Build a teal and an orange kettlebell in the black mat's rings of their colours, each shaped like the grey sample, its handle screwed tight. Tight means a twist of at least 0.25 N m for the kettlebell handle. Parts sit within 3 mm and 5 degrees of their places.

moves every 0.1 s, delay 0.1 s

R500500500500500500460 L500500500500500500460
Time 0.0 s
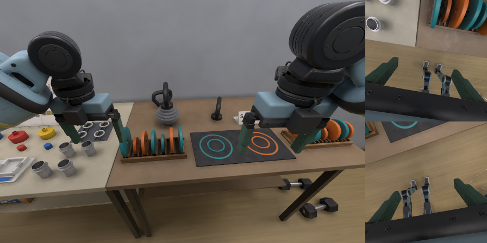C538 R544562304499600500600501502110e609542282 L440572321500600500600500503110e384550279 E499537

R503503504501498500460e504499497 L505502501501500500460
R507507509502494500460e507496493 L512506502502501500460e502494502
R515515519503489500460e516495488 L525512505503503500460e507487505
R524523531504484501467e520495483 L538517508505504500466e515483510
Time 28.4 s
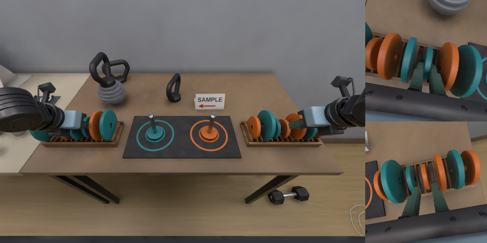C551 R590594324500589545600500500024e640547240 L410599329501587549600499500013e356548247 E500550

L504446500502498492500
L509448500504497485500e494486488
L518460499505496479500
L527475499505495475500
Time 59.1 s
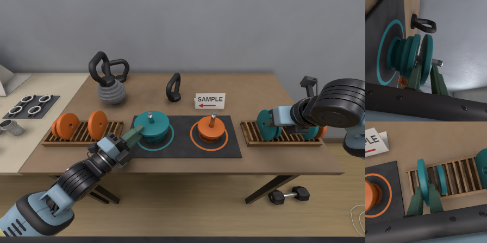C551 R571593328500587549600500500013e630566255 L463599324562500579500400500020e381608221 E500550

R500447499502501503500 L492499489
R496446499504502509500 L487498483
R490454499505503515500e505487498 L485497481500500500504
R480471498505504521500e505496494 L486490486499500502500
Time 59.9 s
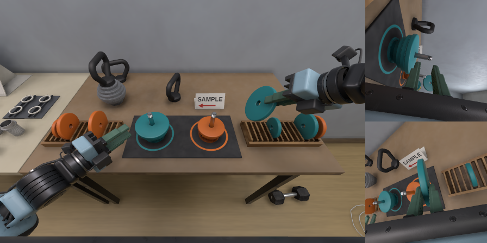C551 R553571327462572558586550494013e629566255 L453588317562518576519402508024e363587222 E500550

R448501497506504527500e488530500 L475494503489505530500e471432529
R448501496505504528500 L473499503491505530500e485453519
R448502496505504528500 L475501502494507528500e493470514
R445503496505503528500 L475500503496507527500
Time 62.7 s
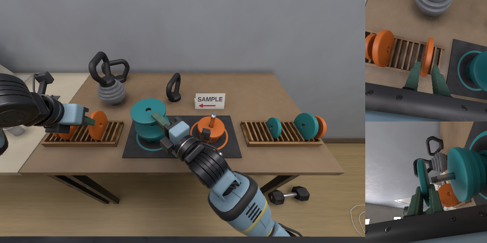C551 R475586326433500574500600500013e564622241 L420594326500587550600500500024e362567252 E500550

R500509501 L500513507
R500513500 L500506503500500500476
R500521500501500501500
R500516499502500502500 L500500500
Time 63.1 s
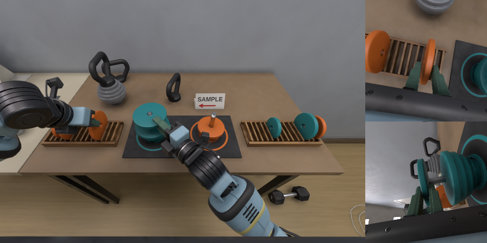C551 R475592326433500574500600500013e565623238 L420597328500587550600500500013e363568252 E500550

R500508500
R499502500501500500514
R499499500501500500506
hold
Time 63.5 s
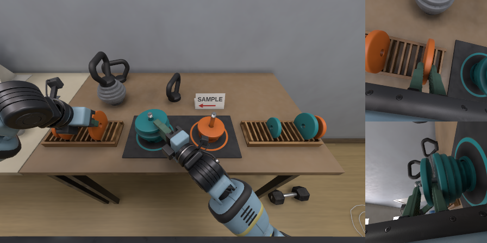C551 R475596326433500574500600500021e565624236 L420597328500587550600500500013e363568252 E500550

R500498500
L500495500
L500486500
L499470500
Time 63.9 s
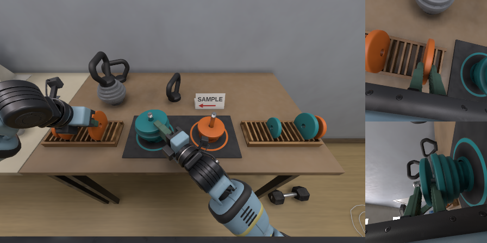C551 R476596326433500574500600501020e565624236 L420596328500588548600500500013e363568253 E500550

L499454500502499499500
R502497497 L500448500503499495500
R506497492e508501496 L501447499504498488500
R512497486 L504459498505497481500e491487489
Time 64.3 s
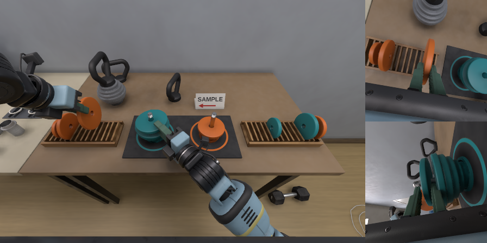C551 R477595325433500574500600501020e567624235 L420576327507586550600491502013e363562255 E500550

R516498481 L514476498505496476500e489495482
R519494483499500500500 L526490497505495474500
R519488492497500497500 L538497498505495474500
R524487499494498491505 L546501498505496473500
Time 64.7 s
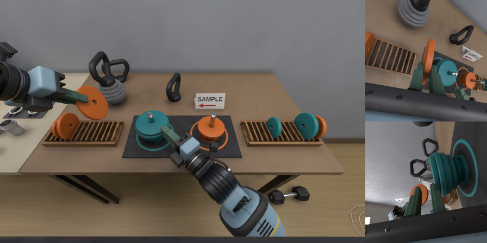C551 R484592319433501574501600499019e574623233 L430571327534575557589455506013e360564250 E500550

R534485503491496484500 L550501498505496473500
R544488504489494477500 L551501497505495473500
R552495504487493472500e562448552 L553501497505496472500
R556501504488492471500e560441541 L553502497505496472500
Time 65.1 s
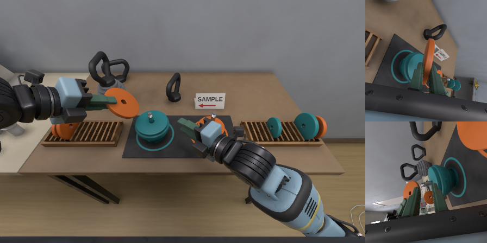C551 R502587320433534566533593486024e597608252 L452573327556552565563423508013e366577250 E500550

R558502504490492472500e553443526 L553502497505496473500
R558501504491492474500e545447514 L554503497505496472500
R559501505492491475500 L555502497506496472500
R560501505493491476500 L555502497505497474500
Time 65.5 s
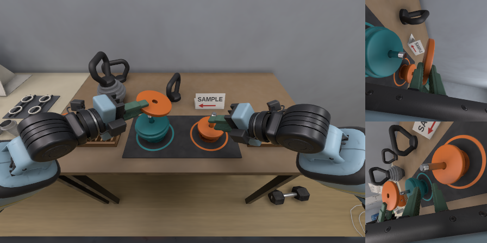C551 R527587322445566552568571481024e617585259 L475575326566522572527404505013e385602248 E500550

R560500504493491476500 L555501497505497477500
R560499504493490476500 L556500497504498482500
R560500505493490476500 L556498496503499489500e566525493
R559500505493491476500 L554497497502500495500e557514500
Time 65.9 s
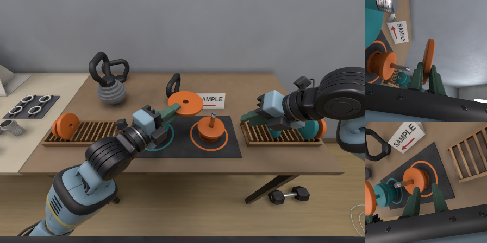C551 R553587324466586538591541488024e626571258 L499577326566503575502400502013e415620243 E500550

R559500504493491476500 L550497497e550508501
R559500504494492477500 L540500497e538504499
R559500504495493480500 L529505497e524504494
R558500504496495485500 L517509498e512503492
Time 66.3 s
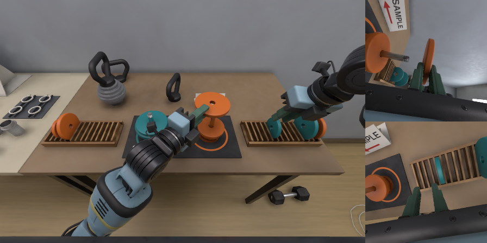C551 R579587325493596527600508498024e630563257 L516579326566502575501400502013e432622243 E500550

R557500504497497492500 L507510499e502503492
R552500503499499496500 L502506499e498502494
R547500503 L500501499502500498500e499502497
R536500502
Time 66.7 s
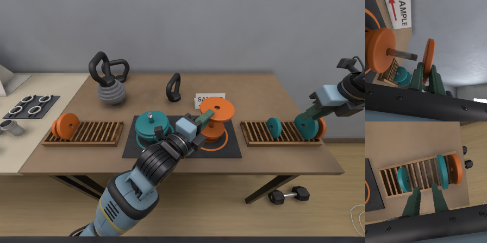C551 R602587327500597524600500501024e635558248 L518583326567501575501400501013e433622241 E500550

R523500501 L500498499
R512499501
hold
L500497499502500498500
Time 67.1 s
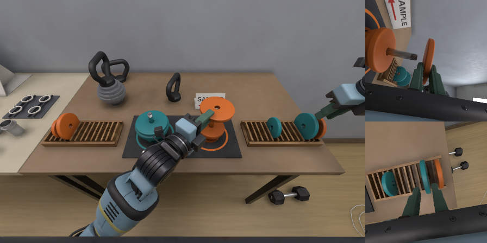C551 R609587328500597524600500500024e636556246 L518583325567501575501400501013e433622240 E500550

hold
L500498500
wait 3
R499500500
hold
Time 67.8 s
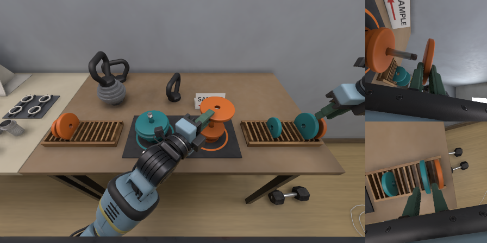C551 R608587328500597524600500500024e636557246 L518583325567500575500400500013e433623240 E500550

hold
hold
R500507502 L499501500
R500515504 L497505501
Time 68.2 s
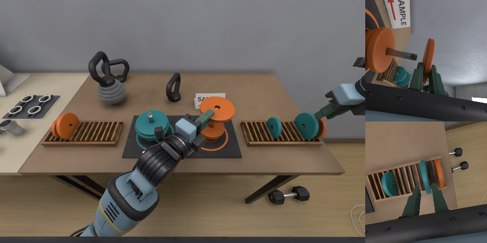C551 R608588328500597525600500500024e636557246 L518583326567500575500400500013e433623240 E500550

R500522504 L497509501
R500523505 L498510501
R500517504 L499512500
R500509502500500500476 L499514500
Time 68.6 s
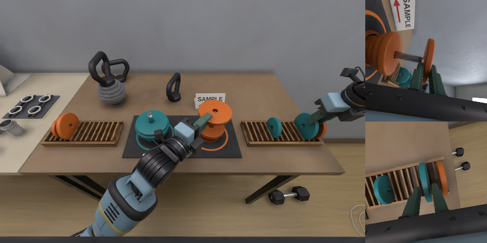C551 R608597330500597524600500500024e635560246 L517588326567500575500400500013e431623238 E500550

L500520499
L500525499501500500514
L500520500501500500506
L500513500
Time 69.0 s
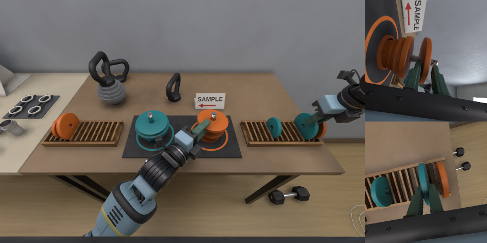C551 R608598330500597524600500500013e635560247 L517598326567500575500400500019e429624234 E500550

L500505500
R500498500
R500491500
R500479500 L499500499
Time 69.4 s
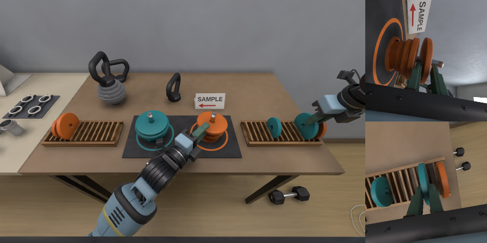C551 R608597330500597524600500500013e635560247 L517599326567500574500400499019e429624233 E500550

R499462500501500501500 L495499495
R496451500502501503500 L491499489
R488451499503503508500 L486499484
R478460498505505514500e502491499 L483498483500500500505
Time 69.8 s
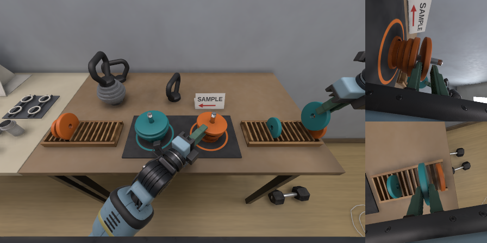C551 R606579330494597525600506498013e635557250 L513599322567500575500400499019e426625229 E500550

R467478498507506520500e505496491 L482491488499500501500e479497497
R458492498508507524500e506503484 L481484495496501505500e476494513
R452500498508508525500e506506482 L472477500493503513500e465486534
R450501497508508525500e506505481 L461475502491504520500e452474551
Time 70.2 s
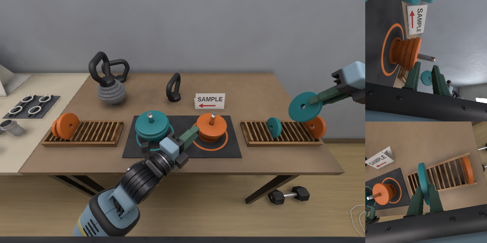C551 R589575330467587538592539491013e637557244 L504593319568510573509401505024e414622234 E500550

R448501497508507526500e505504482 L452484502489506526500
R448501497508507526500 L447495502489507529500
R448502497508508526500 L444500503491507529500
R448503496508508526500 L442500504493507528500
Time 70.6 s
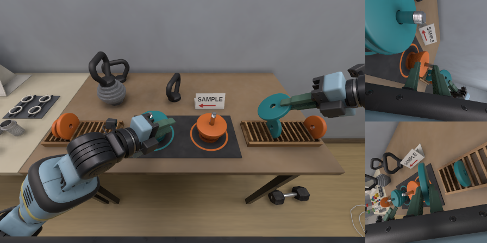C551 R566576329443564552569571488013e638560238 L481588320562547563548414516024e390603254 E500550

R447503496508508526500 L441500504494507527500
R446503496508507526500 L441500504494508525500
R443503496508506526500 L441501504494508525500
R443503496508506526500 L440500504495508525500
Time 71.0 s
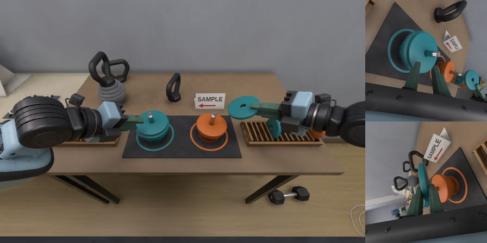C551 R543579328432534565537593491013e633575238 L456588321545573552579441515024e373583257 E500550

R444502496508507526500e450581499 L440500504495508525500
R444501496508507524500e440576496 L441500503495508525500
R443499496507504517500 L441501503495508525500
R443498497504502511500 L441500504495507524500
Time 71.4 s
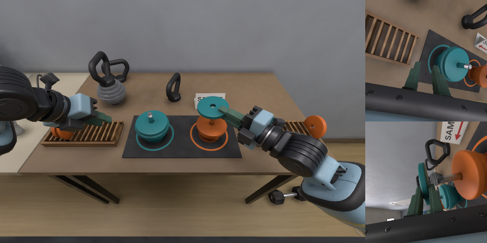C551 R520580327432505574505600498013e609607238 L429588323520589542597475507024e365570254 E500550

R443498498502501506500 L441500504495506520500
R444497498e440525510 L442500503497505516500
R444496498e444517510 L445500503499503510500
R445496497e444513507 L450500503499501504500
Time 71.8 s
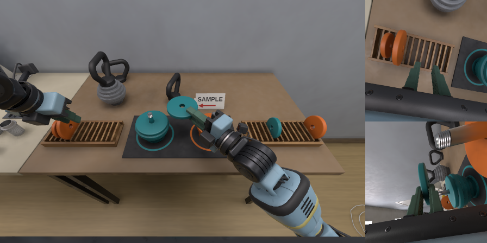C551 R496581328433502575501600498013e581619242 L404588324501593536600499500024e359562247 E500550

R449497497502499501500e449509504 L462500502
R456498498e457506501 L475500501
R468500498e469503499 L488500501
R480502498e482502497 L496500500501500501500
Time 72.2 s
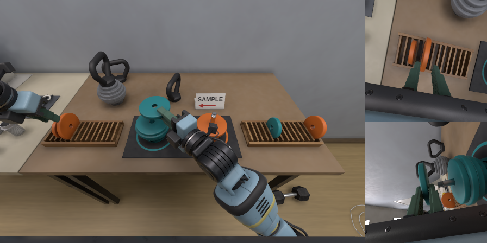C551 R477581327433502574501600499013e563622243 L392588325501594535600499500024e356558241 E500550

R491503498e493502496
R497502498e499501497
hold
hold
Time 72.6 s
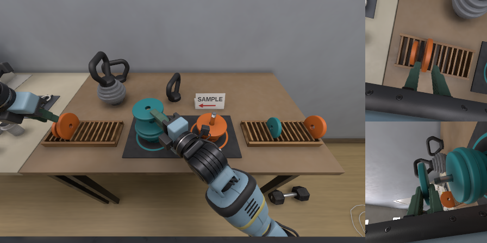C551 R475583327433501574501600499013e561622242 L392588325500593536600500500024e355558241 E500550

R500498500502500502500
hold
hold
hold
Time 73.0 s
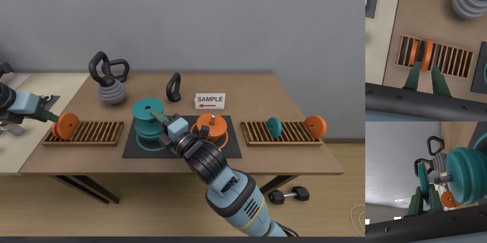C551 R475583327433500574500600500013e561622242 L392588325500593536600500500024e355558241 E500550

hold
hold
R500497499
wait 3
R501502501 L500507503
R501505501 L500515506
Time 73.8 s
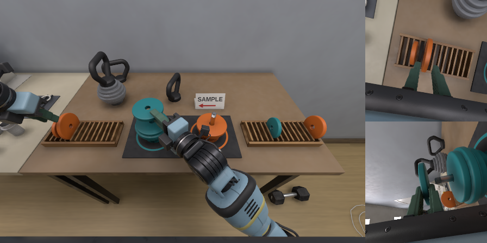C551 R475583327433500574500600500013e561622242 L392588325500593536600500500024e356558241 E500550

R501509500 L500521508
R500510500 L500522508
R500513500 L501517506
R500514499 L500510503500500500476
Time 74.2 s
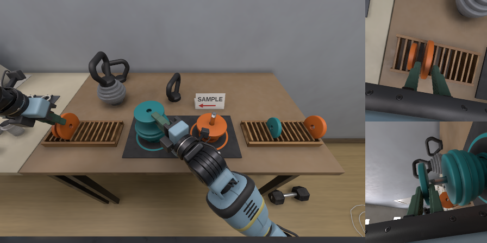C551 R475587327433500574500600500013e562623239 L392597328500593536600500500024e357562242 E500550

R500512499 L500504501
R500507500501500501514
R500502500501500501506
hold
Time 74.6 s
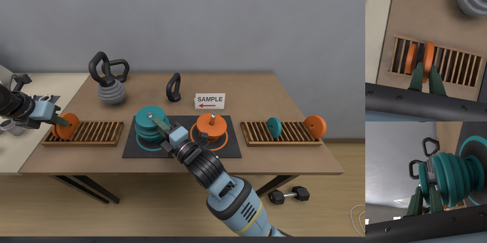C551 R475592327433499574499600501027e563623237 L392599329500593536600500500013e357563243 E500550

hold
L500499500
L500491500
R500500499 L500480500
